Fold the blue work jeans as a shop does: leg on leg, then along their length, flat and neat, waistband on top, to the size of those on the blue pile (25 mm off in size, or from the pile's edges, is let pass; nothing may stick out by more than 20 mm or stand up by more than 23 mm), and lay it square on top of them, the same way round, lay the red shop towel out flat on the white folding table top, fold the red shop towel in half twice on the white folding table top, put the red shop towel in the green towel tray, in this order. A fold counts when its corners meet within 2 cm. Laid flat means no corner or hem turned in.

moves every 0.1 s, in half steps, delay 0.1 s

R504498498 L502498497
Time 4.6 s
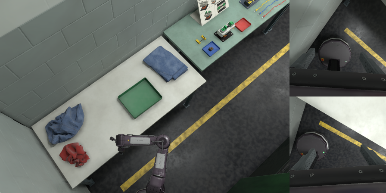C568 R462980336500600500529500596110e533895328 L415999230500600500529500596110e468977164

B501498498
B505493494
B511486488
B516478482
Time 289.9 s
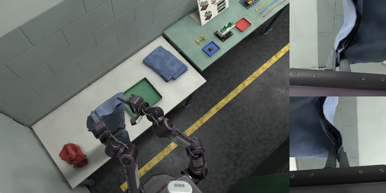C568 R468783365419530550480405523006e568822306 L437784342447531579519595475008e491826247

hold
hold
hold
hold
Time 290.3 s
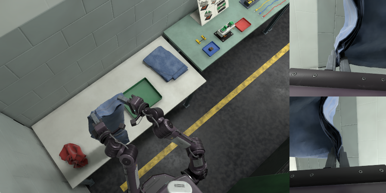C568 R468783364419530550480405523006e569822306 L437784342447531579519595475008e491826247

hold
hold
R503498495502500501500
hold
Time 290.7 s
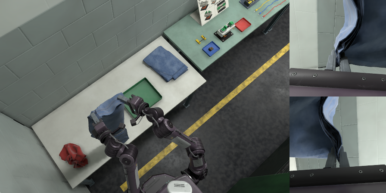C568 R468783364419529551480405523006e569822306 L437784342447531579519595475008e491826247

hold
hold
hold
hold
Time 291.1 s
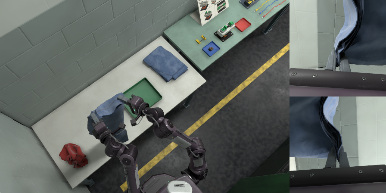C568 R468783364419529551480405523006e569822306 L437784342447531579519595475008e491826247

hold
hold
hold
hold
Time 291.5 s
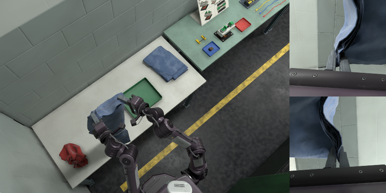C568 R468783365419529551480405523006e569822306 L437784342447531579519595475008e491826247

hold
hold
hold
hold
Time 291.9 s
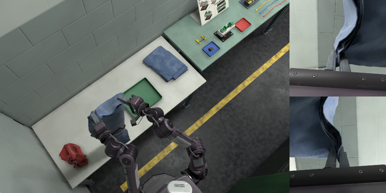C568 R468783364419529551480405523006e569822306 L437784342447531579519595475008e491826247

hold
hold
hold
hold
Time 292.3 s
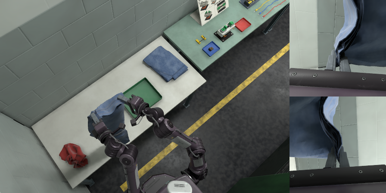C568 R468783364419529551480405523006e569822306 L437784342447531579519595475008e491826247

hold
hold
hold
hold
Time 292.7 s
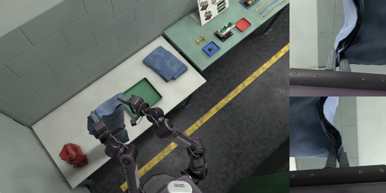C568 R468783364419529551480405523006e569822306 L437784342447531579519595475008e491826247

hold
hold
hold
hold
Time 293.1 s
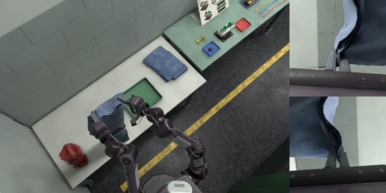C568 R468783365419529551480405523006e569822306 L437784342447531579519595475008e491826247

hold
hold
hold
hold
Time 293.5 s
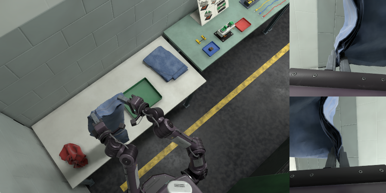C568 R468783364419529551480405523006e569822306 L437784342447531579519595475008e491826247

hold
hold
hold
hold
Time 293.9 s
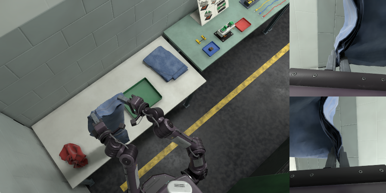C568 R468783364419529551480405523006e569822306 L437784342447531579519595475008e491826247

hold
hold
hold
hold
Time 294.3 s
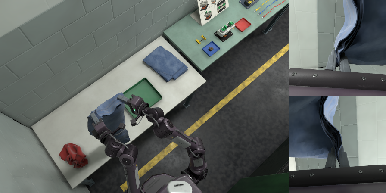C568 R468783364419529551480405523006e569822306 L437784342447531579519595475008e491826247

hold
hold
hold
hold
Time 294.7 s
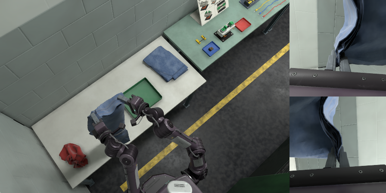C568 R468783364419529551480405523006e569822306 L437784342447531579519595475008e491826247

hold
hold
hold
hold
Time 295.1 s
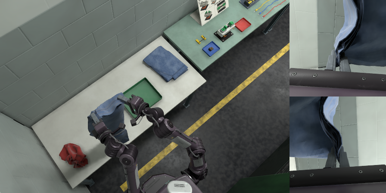C568 R468783364419529551480405523006e569822306 L437784342447531579519595475008e491826247

hold
hold
hold
hold
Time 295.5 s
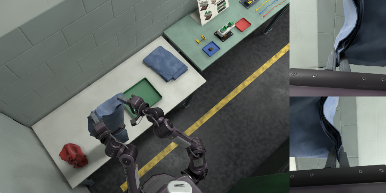C568 R468783364419529551480405523006e569822306 L437784342447531579519595475008e491826247

hold
hold
hold
hold
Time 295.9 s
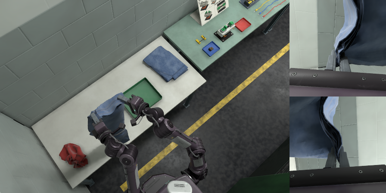C568 R468783364419529551480405523006e569822306 L437784342447531579519595475008e491826247

hold
hold
hold
hold
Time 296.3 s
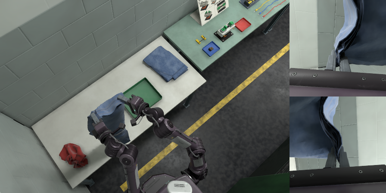C568 R468783364419529551480405523006e569822306 L437784342447531579519595475008e491826247

hold
B503500500
B509500500
B515500500
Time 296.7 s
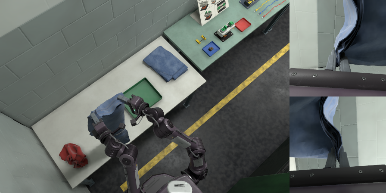C568 R468783365419529551480405523006e569822307 L437783342447531579519595475008e490826247

B520500499
B525499499
B529499500
R502498497 B533500500
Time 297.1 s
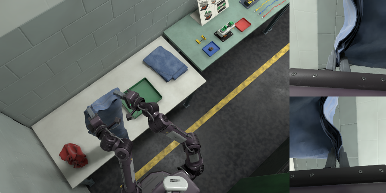C568 R461784373419529551480405523006e563822313 L430784350447531579519595475008e485826254

B537500499
B541499499
B543499499
B545499499
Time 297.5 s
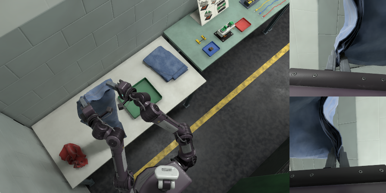C568 R451783386419529551480405523006e554822326 L420784363447531579519595475008e475826267

B546499499
B547500499
B547500499
B546499499
